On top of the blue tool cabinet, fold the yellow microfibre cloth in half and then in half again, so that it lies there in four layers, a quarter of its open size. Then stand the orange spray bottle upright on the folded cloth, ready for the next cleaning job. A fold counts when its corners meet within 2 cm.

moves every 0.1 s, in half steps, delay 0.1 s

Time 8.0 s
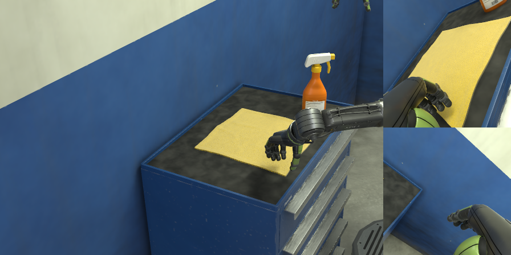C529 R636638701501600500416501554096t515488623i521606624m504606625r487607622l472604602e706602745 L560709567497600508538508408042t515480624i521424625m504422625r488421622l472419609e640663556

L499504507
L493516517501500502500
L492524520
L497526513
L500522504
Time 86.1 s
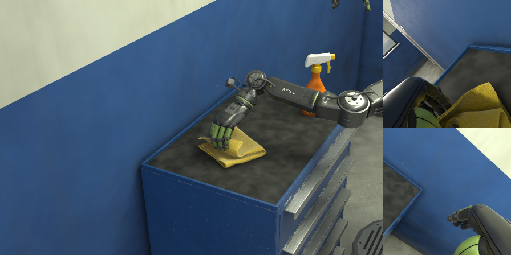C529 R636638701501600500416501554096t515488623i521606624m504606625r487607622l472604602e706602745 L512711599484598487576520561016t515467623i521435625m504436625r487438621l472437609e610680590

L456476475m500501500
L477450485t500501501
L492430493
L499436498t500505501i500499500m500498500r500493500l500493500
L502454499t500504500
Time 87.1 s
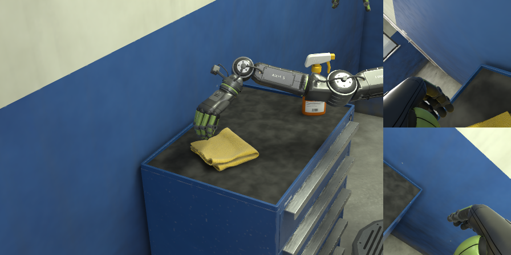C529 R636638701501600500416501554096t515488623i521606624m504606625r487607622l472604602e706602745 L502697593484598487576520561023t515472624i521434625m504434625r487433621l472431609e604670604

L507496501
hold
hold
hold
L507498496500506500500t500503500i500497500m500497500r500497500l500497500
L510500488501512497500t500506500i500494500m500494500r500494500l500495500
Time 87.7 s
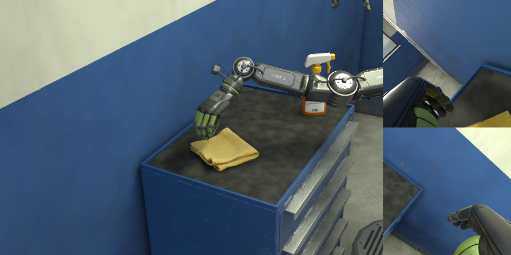C529 R636638701501600500416501554096t515488623i521606624m504606625r487607622l472604602e706602745 L502697593484598487576520561023t515472624i521434625m504434625r487433621l472431609e604670603

L515504477500520496500t500508500i500492500m500492500r500492500l500492500
L520508472501528493500t500505500i500495500m500495500r500496500l500495500
L522508467501532493500t500510500i500491500m500491500r500491500l500491500
L522508467503532492500t500505500i500496500m500496500r500496500l500496500
L520508468502534490500t500512500i500488500m500488500r500488500l501489500
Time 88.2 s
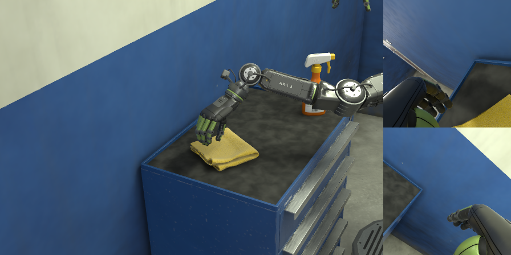C529 R636638701501600500416501554096t515488623i521606624m504606625r487607622l472604602e706602745 L506699587487599490588516545041t515481624i521425625m504425625r487425621l472422609e608674592

L521508470500534491500t500504500i500496500m500496500r500496500l500496500
L520508468501532493500t501513500i500487500m500487500r500487500l500488497
L520506468501532493500t501504500i500496500m500496500r500496500l500497499
L519508471503532492500t500514500i500486500m500486500r500487500l500491497
L519514475501530493500t500506500i500495500m500495500r500495500l500496499
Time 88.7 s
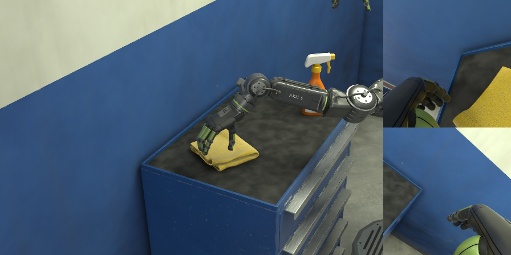C529 R636638701501600500416501554096t515488623i521606624m504606625r487607622l472604602e706602745 L510702579492600494598509516069t515495625i521411626m504411625r487410622l472408608e612674584

L514528484500518496500t500509500i500492500m500492500r500491500l500493497
L511544490501508497500l500496498
L509544496
L509536500
L516520501
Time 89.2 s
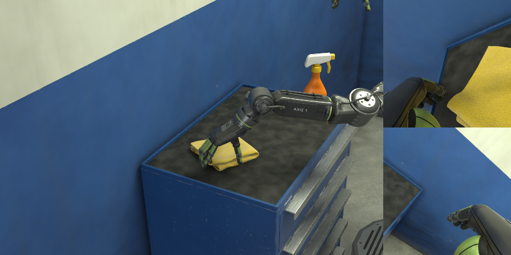C529 R636638701501600500416501554096t515488623i521606624m504606625r487607622l472604602e706602745 L513712575495600496600505500090t515506625i521401626m504401626r487400622l473403606e614677581

L528506502
L533498499
L534496501
L530496501
L527496500
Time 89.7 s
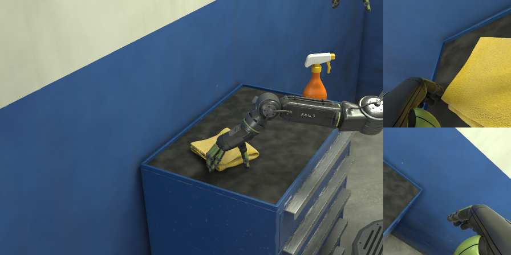C529 R636638701501600500416501554096t515488623i521606624m504606625r487607622l472604602e706602745 L518714575495600496600505501090t515506625i521401626m504401626r487400622l473403606e620678573

L516494501
L504490503
L493478504
L490462503
L500442504
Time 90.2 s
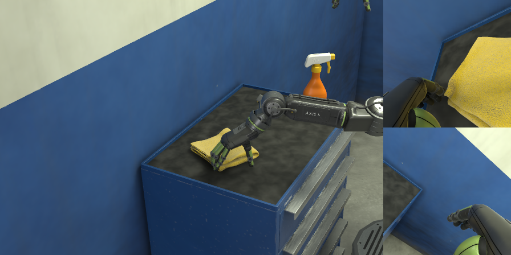C529 R636638701501600500416501554096t515488623i521606624m504606625r487607622l472604602e706602745 L521712575495600496600505501090t515506625i521401626m504401626r487400622l472403606e622677571

L515432508
L537434515
L554448523
L552470524
L540484518
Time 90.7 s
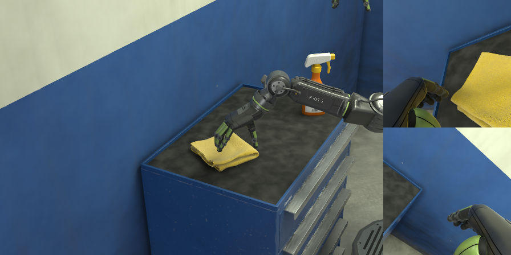C529 R636638701501600500416501554096t515488623i521606624m504606625r487607622l472604602e706602745 L526697578495600496600505501090t515506625i521401626m504401626r487400622l472403606e625673568

L521494512
hold
hold
hold
L504496500
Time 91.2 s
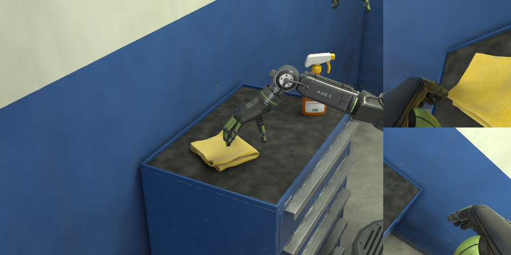C529 R636638701501600500416501554096t515488623i521606624m504606625r487607622l472604602e706602745 L531696580495600496600505501090t515506625i521401626m504401626r487400622l472402606e628671564

hold
L507494505502502499500t500498500r500501500
L512492516507506496500t500492502i500503501m500502500
L519488529513512494500t500497501i500501500m500501500r500502500l500499500
L527486540517518489500t500488502i499506501m500504500
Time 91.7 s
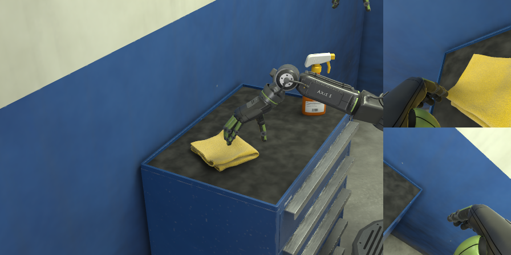C529 R636638701501600500416501554096t515488623i521606624m504606625r487607622l472604602e706602745 L532695582496600499600504499087t515503625i521401626m504401626r487401622l472402606e628671564

L531484549522522487500t500502499i500501499m500501500r500502500l500501500
L533484553523522484500t500504498
L533484553523522484500t500506498i500500499m500501500r500502500
L532482556524524486500t500503500i500499500m500501500l500501501
L533482553524524486500t500489501i500506501m500505500r500503500l500502501e487502511
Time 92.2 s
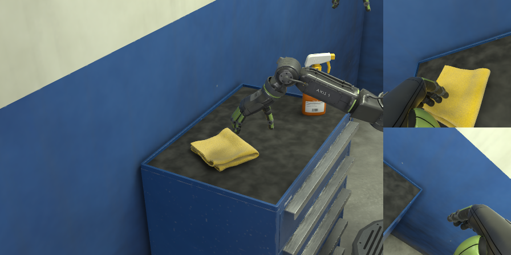C529 R636638701501600500416501554096t515488623i521606624m504606625r487607622l472604602e706602745 L540692595510598517598494479083t515502625i521404626m504404626r487403622l472403606e627671565

L534484555525524483500t500498500i500502500m500502500l500502501e486502513
L534484555525522483500t500501499i500502500m500502500r500503500
L532484556523522484500t500503498i500500499l500501501
L532484556524524486500t500500499i500501499m500502500r500502500l500502501
L531486554524524486500t500497500
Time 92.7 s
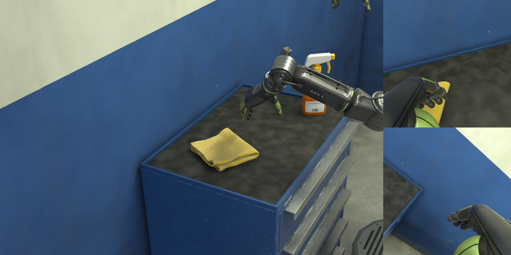C529 R636638701501600500416501554096t515488623i521606624m504606625r487607622l472604602e706602745 L549688610529589534589488456078t515500625i521408626m504407626r487407622l472405607e623673569

L534486555523524484500t500494500i500503500m500502499r500502500l500502501
L534486555523522484500t500485501i500508501m500505500
L533484557523522484500t500497500i500503500m500501500r500503500l500501501
L533484557524522486500t500490500i500507500m500505500
L532486556524524486500t500505499i500499500m500501500r500503500l500502501
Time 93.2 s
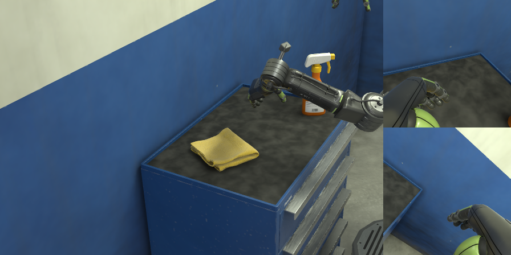C529 R636638701501600500416501554096t515488623i521606624m504606625r487607622l472604602e706602745 L558684625550575544575488435061t515489625i521414626m504412625r487409622l472408608e618676575

L534488557523524484500i500498500
L533486557523524484500t500505500i500498500m500501500r500502500l500502501
L534488555523522484500t500501500m500501500
L534488550524522486500t500496500r500502500l500502500
L535490545521520488500t500490500i500504500m500502500
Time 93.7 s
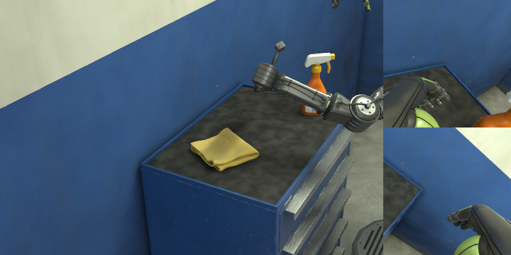C529 R636638701501600500416501554096t515488623i521606624m504606625r487607622l472604602e706602745 L566680640569557545558495419064t515493625i521413626m504414625r487413622l472411609e614681583

L542492544513512491500t500497500i500502500e503516501
L552492543t500503500i500501500m500501500e514514480
L557494539502502499500i500499500m500499500e523508469
L550496529m500499500e518502473
L534498519t500501500e514502482
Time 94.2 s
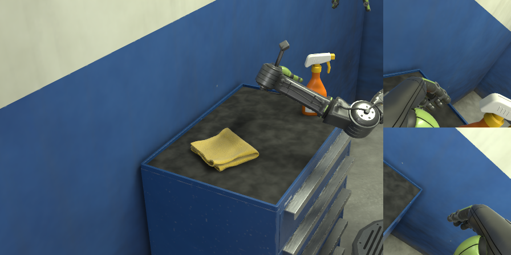C529 R636638701501600500416501554096t515488623i521606624m504606625r487607622l472604602e706602745 L578678652577547543549500413060t515491625i521416626m504415625r487414622l472412609e616686581

L516498510
hold
hold
hold
L520498508500502500500
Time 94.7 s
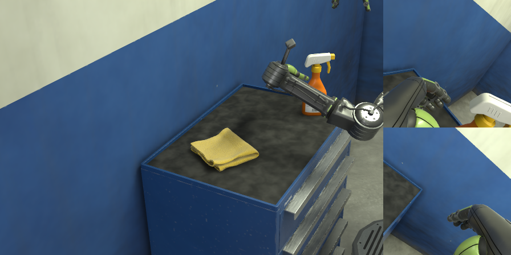C529 R636638701501600500416501554096t515488623i521606624m504606625r487607622l472604602e706602745 L582678654577547543549500413062t515492625i521415626m504415625r487414622l472412609e617686579

L534498519500504500500
L543498524
L548498525500502500500
L551498522
L549498518
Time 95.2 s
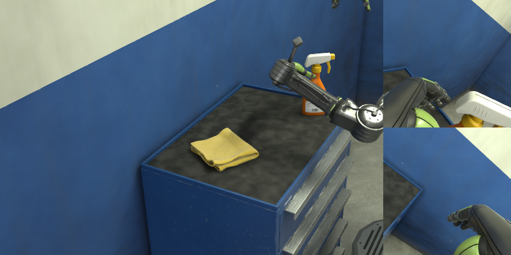C529 R636638701501600500416501554096t515488623i521606624m504606625r487607622l472604602e706602745 L590679659578547541547500412062t515492625i521415626m504415625r487414622l472412609e620686576

L543496515
L537496511
L523498506
hold
hold
